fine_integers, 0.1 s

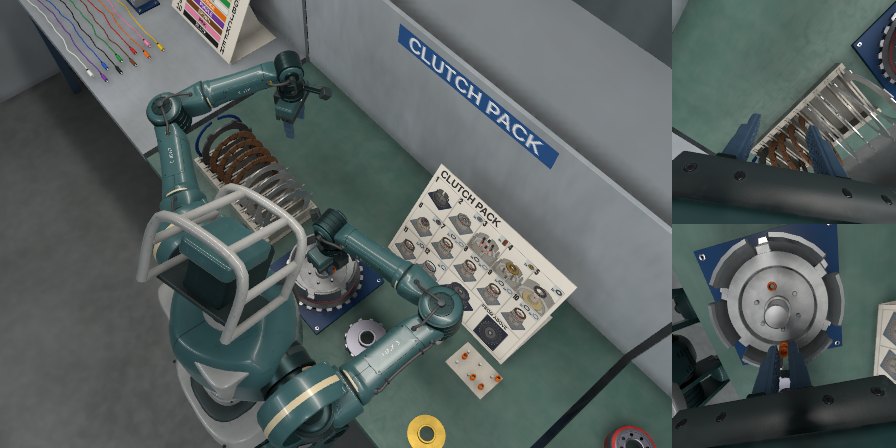R 304 72 988, 0 -1 -100, 100 7 0, 12. L 438 430 1082, 0 0 -100, -83 -56 0, 58. Base. Camera -36 -442 2328, 27 40 -88, 82 -58 -1
30421,7228,98766,21339,22937,-119,1211,43845,43005,108231,-27705,14791,-29,5837,0,0,0

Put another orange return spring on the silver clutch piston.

30265,7793,95959,21369,22963,-41,921,43862,42950,108251,-27707,14792,-29,5837,-3,4,1
